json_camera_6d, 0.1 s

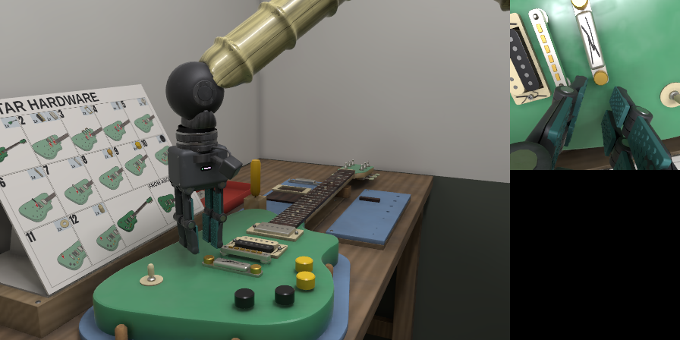R -87 106 794, 1 97 24, -84 14 -52, 29. Base. Camera 379, 0 -97 -24
{"arm": {"position": [-0.087, 0.106, 0.794], "rotation": [0.537, 0.201, -0.819, -0.844, 0.139, -0.519], "gripper": 0.029}, "base": [0.000, 0.000, 0.000]}

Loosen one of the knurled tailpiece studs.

{"arm": {"position": [-0.088, 0.109, 0.794], "rotation": [0.538, 0.201, -0.819, -0.843, 0.135, -0.520], "gripper": 0.029}, "base": [0.000, 0.000, 0.000]}
